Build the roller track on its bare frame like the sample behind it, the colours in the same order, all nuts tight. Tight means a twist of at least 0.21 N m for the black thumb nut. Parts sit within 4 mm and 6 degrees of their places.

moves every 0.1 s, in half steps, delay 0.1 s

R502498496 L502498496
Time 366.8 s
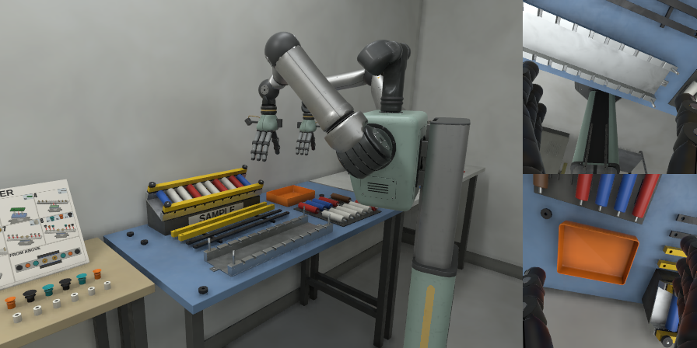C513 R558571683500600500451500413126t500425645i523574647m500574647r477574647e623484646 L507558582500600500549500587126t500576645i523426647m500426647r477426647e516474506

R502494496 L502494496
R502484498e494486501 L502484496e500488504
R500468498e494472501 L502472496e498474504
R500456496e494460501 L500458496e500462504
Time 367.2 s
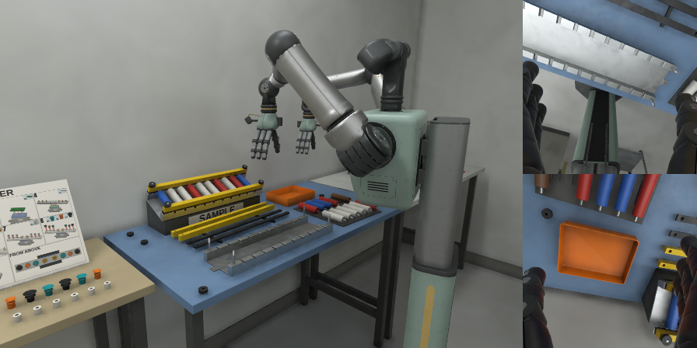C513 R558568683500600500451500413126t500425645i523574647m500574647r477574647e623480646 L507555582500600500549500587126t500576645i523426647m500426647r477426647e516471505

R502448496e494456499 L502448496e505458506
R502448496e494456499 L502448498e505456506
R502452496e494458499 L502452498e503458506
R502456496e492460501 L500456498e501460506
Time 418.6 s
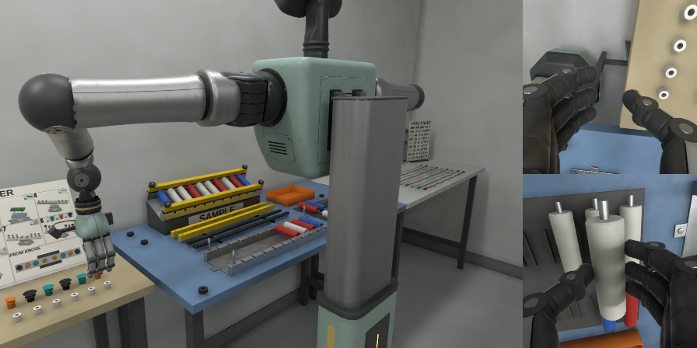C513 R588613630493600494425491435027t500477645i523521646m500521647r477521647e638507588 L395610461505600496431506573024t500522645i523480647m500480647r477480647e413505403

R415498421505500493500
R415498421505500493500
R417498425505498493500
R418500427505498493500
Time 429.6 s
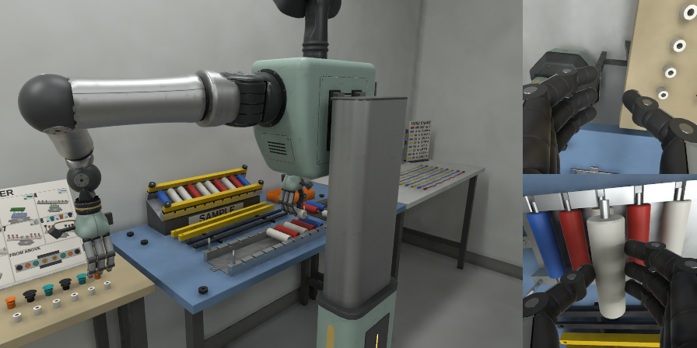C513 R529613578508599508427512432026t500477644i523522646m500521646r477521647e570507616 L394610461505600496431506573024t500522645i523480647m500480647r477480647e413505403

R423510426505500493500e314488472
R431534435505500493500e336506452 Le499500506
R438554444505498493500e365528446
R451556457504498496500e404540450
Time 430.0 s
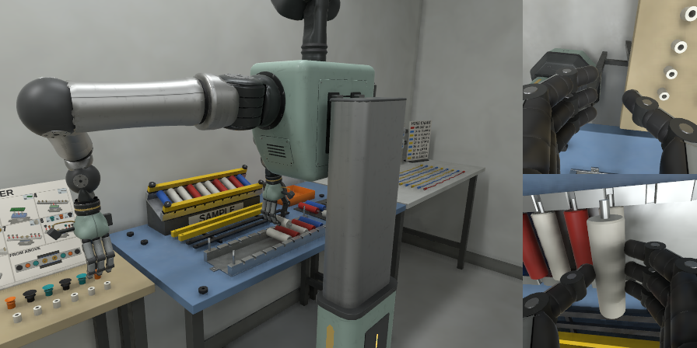C513 R513619563514598513429519433026t500477644i523522646m500521646r477521647e534508606 L394610461505600496431506573024t500522645i523480647m500480647r477480647e413505403

R470546467502500498500
R486522481
R497506494
hold
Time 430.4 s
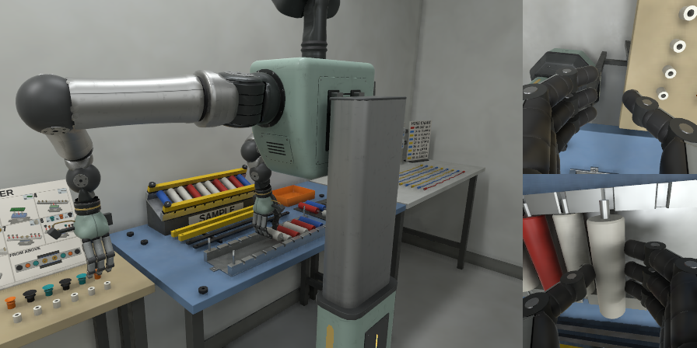C513 R509626559515598514429521433026t500477644i523522646m500521646r477521647e526514601 L394611461505600496431506573024t500522645i523480647m500480647r477480647e413505403

hold
hold
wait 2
R504498502
hold
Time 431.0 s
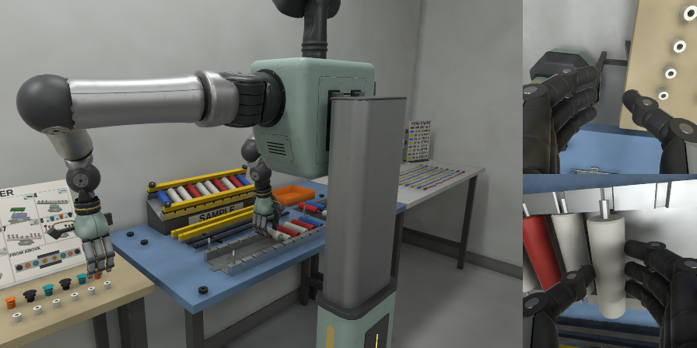C513 R509626559515598514429521433026t500477644i523522646m500521646r477521647e527514601 L394611461505600496431506573024t500522645i523480647m500480647r477480647e413505403

hold
hold
R502512500
R502528498500498500500t500509497i500495498m500495498r500494498
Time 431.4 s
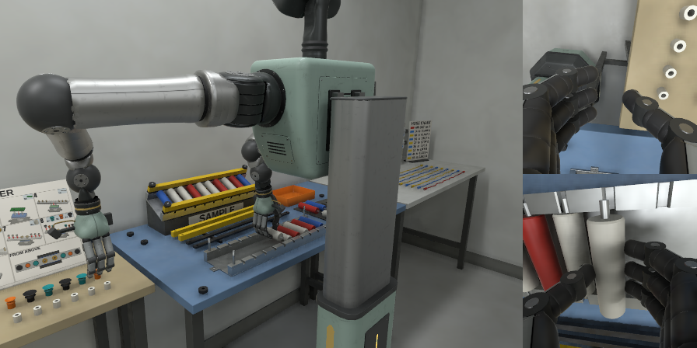C513 R509626559515598514429520433026t500477644i523522646m500521646r477521647e527515601 L394611461505600496431506573024t500522645i523480647m500480647r477480647e413505403

R502534498t500503499i500498499m500498499r500498499
R502528498500498500500t500499500i500501500m500501500r500501500
R502514498
R500500498t500499500i500501500m500501500r500501500
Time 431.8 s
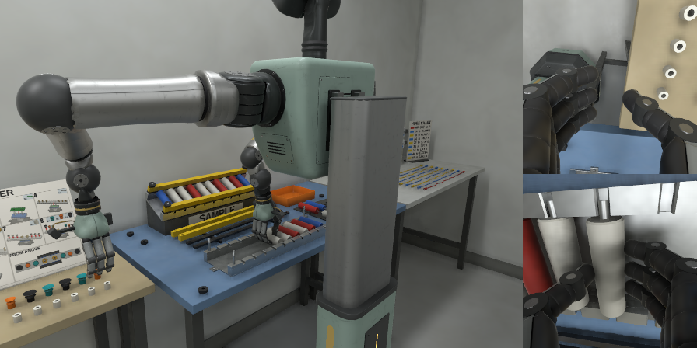C513 R509633559515598514430521432028t500476645i523522646m500522646r477522647e526519600 L394611461505600496431506573024t500522645i523480647m500480647r477480647e413505403

R500476500i500502500m500502500r500502500
R503450508t500498500i500504500m500504500r500504500
R513420531500502502500t500497500m500504500r500505500
R526404557498502502500t500499500i500500501m500501500r500501500e567414545
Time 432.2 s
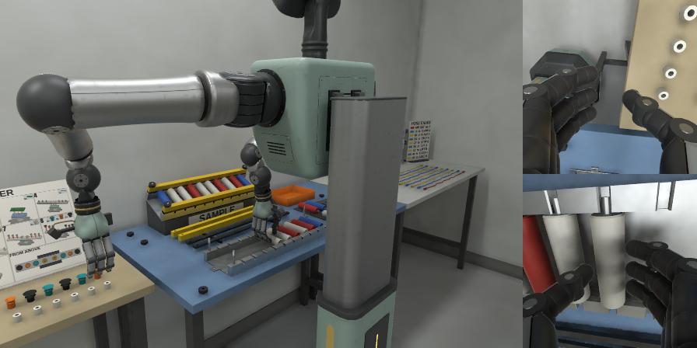C513 R509625560515598514430521432032t500474645i523525646m500524646r477524647e529512603 L394611461505600496431506573024t500522645i523480647m500480647r477480647e413505403

R543428582496502502500
R557462598496502504500i500499500
R564488608496502504500
R563498612496502502500e634480526
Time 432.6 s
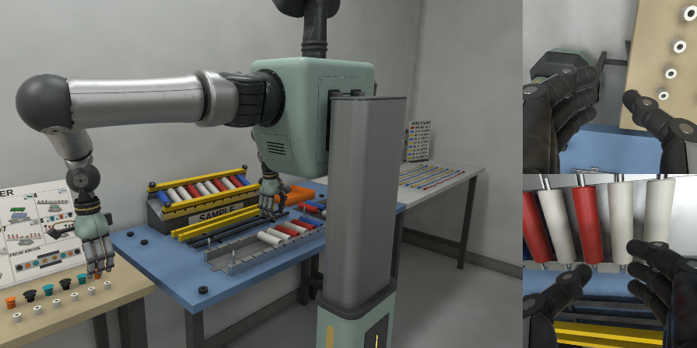C513 R518613578512599512428517433034t500473645i523524647m500525646r477525647e555500614 L394611461505600496431506573024t500522645i523480647m500480647r477480647e413505403

R561502612496502502500e632492514
R560502608498502504500e633514504
R563502612498502504500 Le498502504
R565500614498502504500e607516486
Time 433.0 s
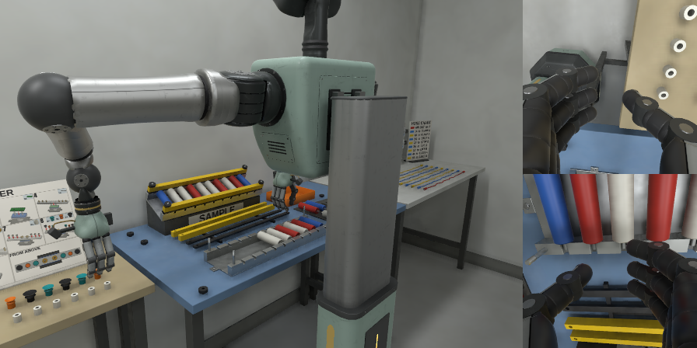C513 R530613603510599509427513433034t500473645i523524646m500525646r477524647e584501615 L394611461505600496431506573024t500522645i523480647m500480647r477480647e413505403

R565498614496502504500e593512482
R566498609
R562500606498502502500
R556504605498502504500
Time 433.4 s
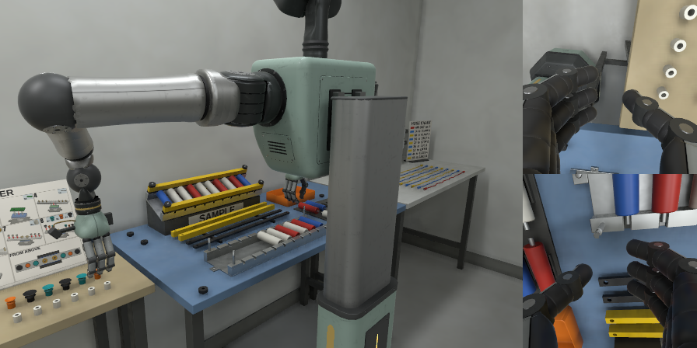C513 R544613627508600506426510434034t500473645i523524646m500525646r477524647e601503612 L395610461505600496431506573024t500522645i523480647m500480647r477480647e413505403

R556534607498502504500e511524495 Le498498504
R557562602498502504500
R547560577
R530540553500500502500
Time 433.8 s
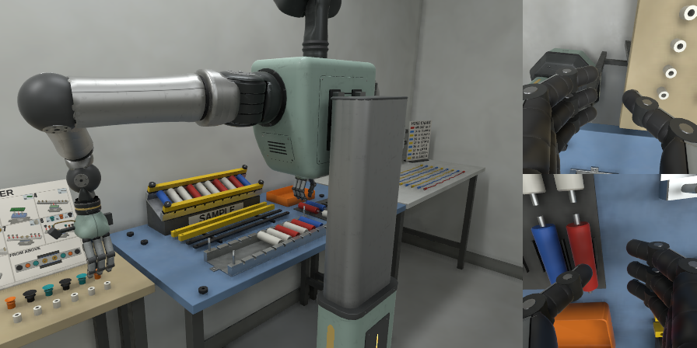C513 R555622650505600503424506435034t500473645i523524646m500525646r477524647e601508612 L394611461505600496431506573024t500522645i523480647m500480647r477480647e413505403

R513518523
hold
R500498496
hold
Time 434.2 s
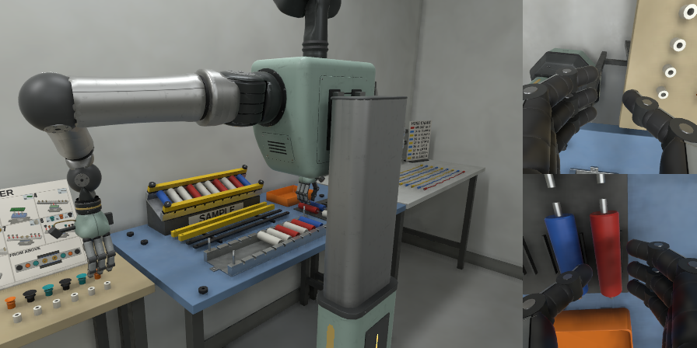C513 R558626655504600503424505435034t500473645i523524646m500525646r477524647e599510612 L394611461505600496431506573024t500522645i523480647m500480647r477480647e413505403

hold
hold
hold
R500498496
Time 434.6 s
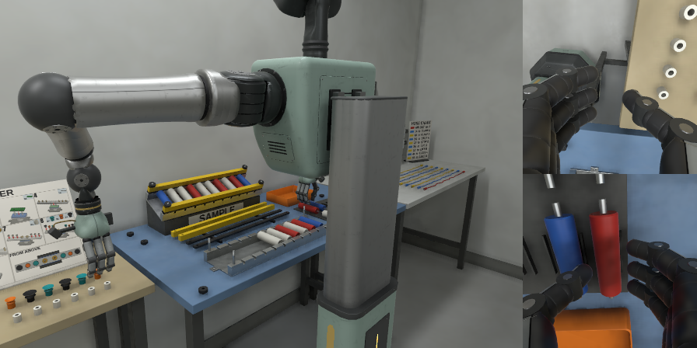C513 R558626655504600504424506435034t500473645i523524646m500525646r477524647e599510612 L394611461505600496431506573024t500522645i523480647m500480647r477480647e413505403

hold
hold
hold
R502516502
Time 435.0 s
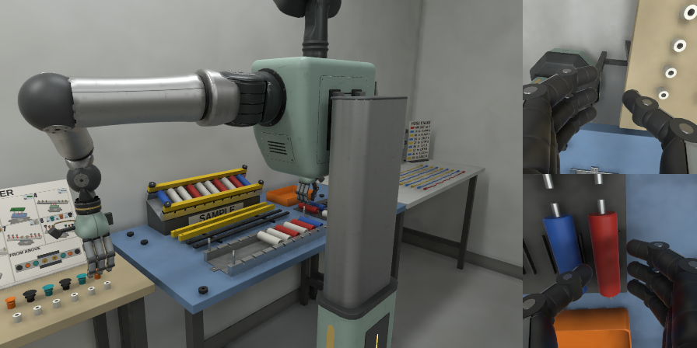C513 R557626654504600504424506435034t500473645i523524646m500525646r477524647e599510612 L395611461505600496431506573024t500522645i523480647m500480647r477480647e413505403

R505532506
R506540503
R504538502t500502500i500499500m500499500r500498500
R502524500t500505500i500496500m500496500r500495500
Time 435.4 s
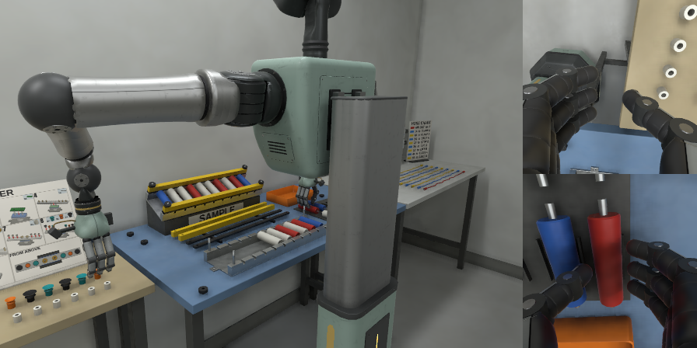C513 R558633655504600503424506435034t500473645i523524646m500525646r477524647e596514613 L394611461505600496431506573024t500522645i523480647m500480647r477480647e413505403

R502508500r500495500
R502500498500500502500t500499500i500496500m500496500r500495500
Ri500501500m500499500r500500499
Rt500506499i500499500m500499500r500497499
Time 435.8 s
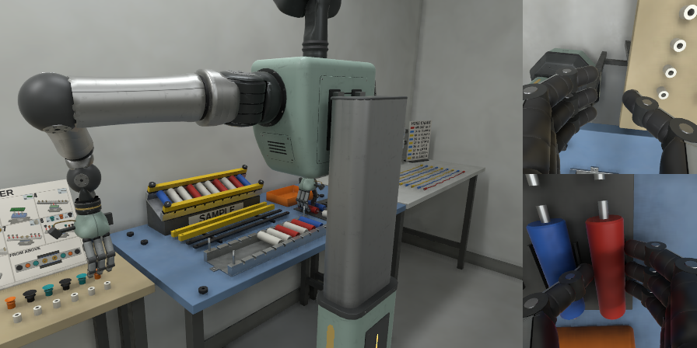C513 R558635655504600504424505435029t500474645i523522646m500522646r477521647e596514613 L394611461505600496431506573024t500522645i523480647m500480647r477480647e413505403

Rt500512497i500496499m500497499r500496499
Rt500516495i500494498m500495498r500494498
R502496498i500494498m500494498r500493498
R500480498i500493498m500493498r500492498
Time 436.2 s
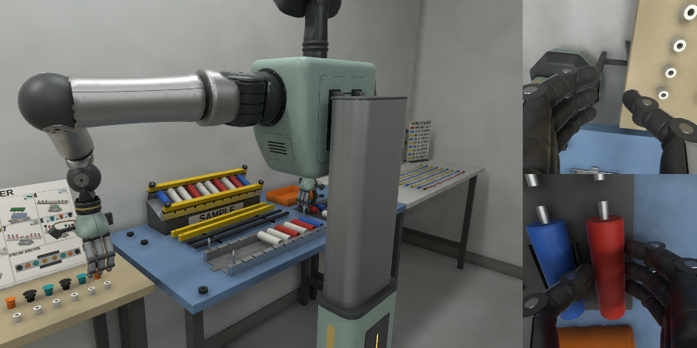C513 R558635656504600503424505435027t500477645i523522646m500522646r477521647e596514612 L394611461505600496431506573024t500522645i523480647m500480647r477480647e413505403

R497456494
R490428479
R480412460500500498500e526458495
R469416441502500498500
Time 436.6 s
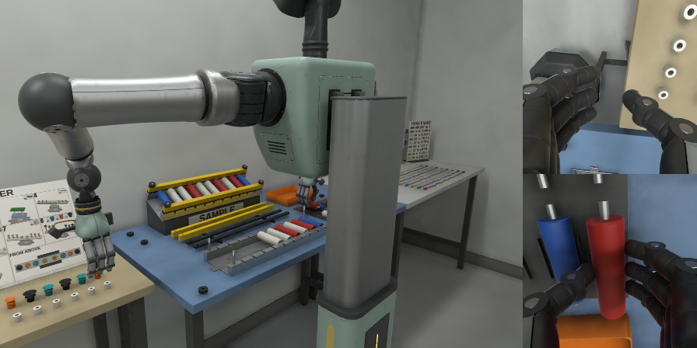C513 R556624653503600504424505435027t500477645i523522646m500521646r477521647e602508611 L395610462505600496431506573024t500522645i523480647m500480647r477480647e413505403

R462434428502500498500
R457462418502498496500
R450482413502498496500
R448496407502498496500e465498514
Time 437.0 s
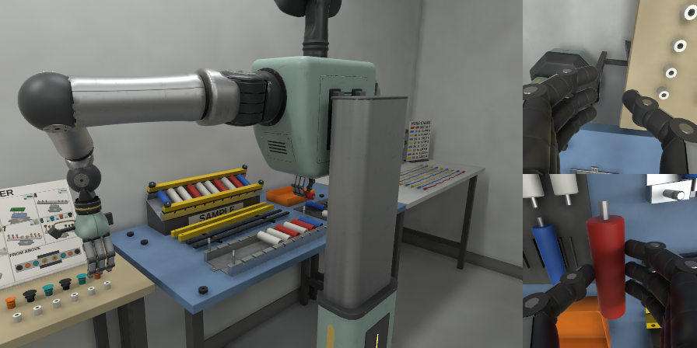C513 R548612637506600506425508435027t500477645i523522646m500521646r477521647e603505611 L395611461505600496431506573024t500522645i523480647m500480647r477480647e413505403

R449500405e455500515
R447500403502500498500e446498518
R447500403502498498500
R447498405502498496500
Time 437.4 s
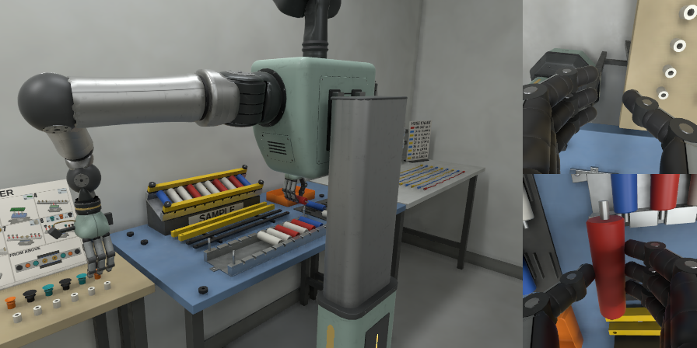C513 R537613616508599508425511434027t500477645i523522646m500521646r477521647e592504614 L394611461505600496431506573024t500522645i523480647m500480647r477480647e413505403

R445498405
R446498407502498498500
R448500407502498498500e396504505
R450500407502498498500e381492497
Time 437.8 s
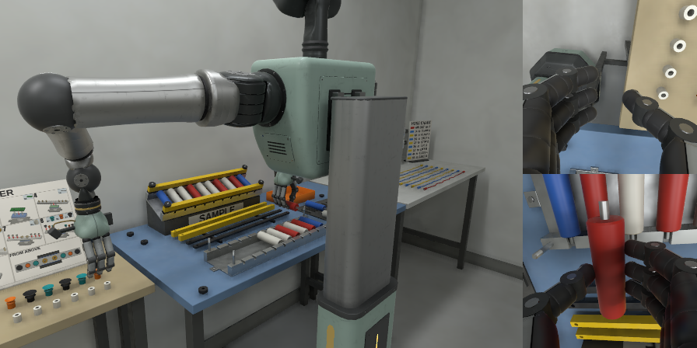C513 R525613596510599509427514433027t500477645i523522646m500521646r477521647e573506616 L394611461505600496431506573024t500522645i523480647m500480647r477480647e413505403

R450500407502500498500e374486490
R454500406502500498500e365482477
R456502406502498496500e370492466
R454508408502498498500e370500454
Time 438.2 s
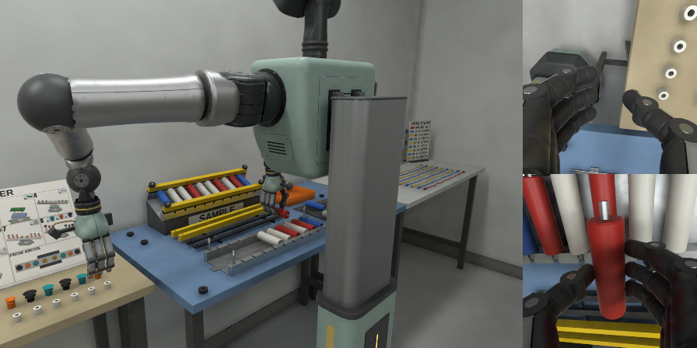C513 R514613576512599511428517433027t500477645i523522646m500521646r477521647e544503611 L394611461505600496431506573024t500522645i523480647m500480647r477480647e413505403

R452520409502500498500e375506443
R455538418502500498500e391530438
R462556428502498498500e415554443
R472554445e440552452
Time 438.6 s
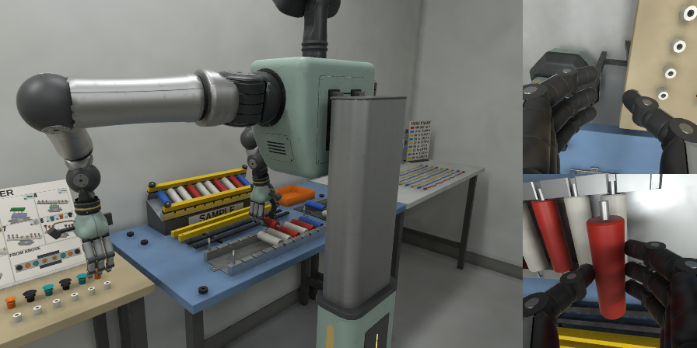C513 R504620557515598513428520433027t500477645i523522646m500521646r477521647e521510598 L394611461505600496431506573024t500522645i523480647m500480647r477480647e413505403

R482540462
R492520481
hold
hold
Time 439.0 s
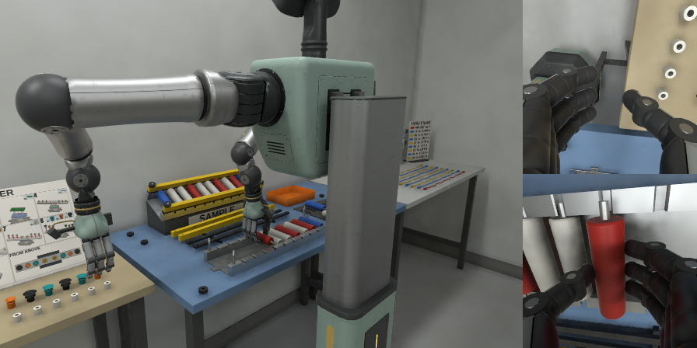C513 R500627550515598514429520433026t500477645i523522646m500521646r477521647e516515593 L394611461505600496431506573024t500522645i523480647m500480647r477480647e413505403

hold
hold
hold
R504498500
R504498502
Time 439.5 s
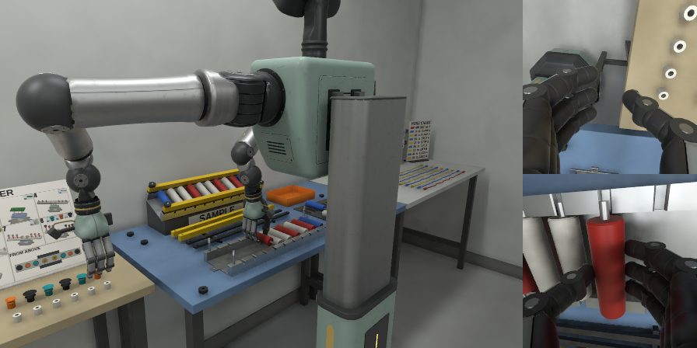C513 R500627550515598514429520433026t500477645i523522646m500521646r477521647e516515593 L394611461505600496431506573024t500522645i523480647m500480647r477480647e413505403

R504498502
hold
hold
R504508502502500500500
R504518502t500509497i500494498m500495498r500494498
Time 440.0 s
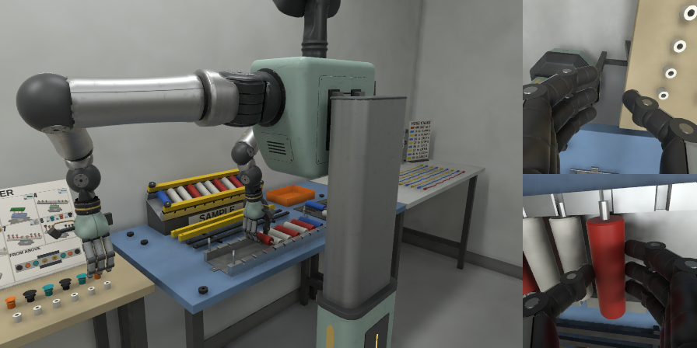C513 R500627550515598514429520433026t500477645i523522646m500521646r477521647e516515593 L394611461505600496431506573024t500522645i523480647m500480647r477480647e413505403

R502524500t500503499i500498499m500498499r500498499
R502522498500498500500t500499500i500501500m500501500r500501500
R502514498
R500500498500500500500t500499500i500501500m500501500r500501500
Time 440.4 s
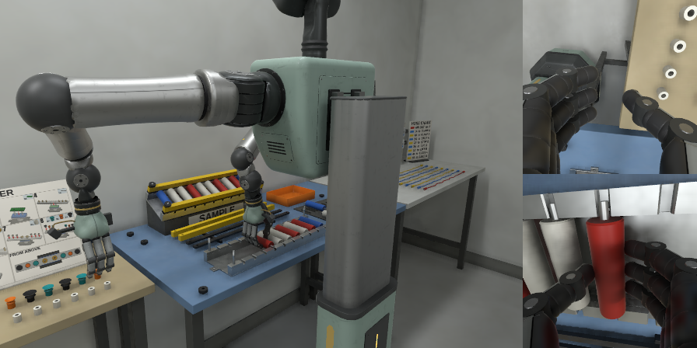C513 R501632551515598515429521432029t500476645i523522646m500522646r477522647e516518592 L394611461505600496431506573024t500522645i523480647m500480647r477480647e413505403

R502474498i500501500m500501500r500501500
R508444501t500497500i500504500m500504500r500503500
R531418523496500504500t500496500r500505500
R556408548495502507500t500499500i500501500m500501500r500502500e582422568 Le498500502
